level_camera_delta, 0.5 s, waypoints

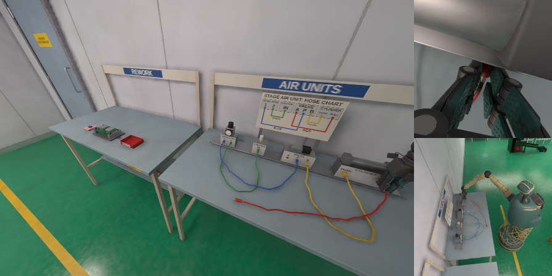R 837 538 425, 3 100 7, 90 0 -44, 14. Base. Camera 600, 0 54 84, 100 0 0

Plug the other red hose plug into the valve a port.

R500494499500500499514 B500500500
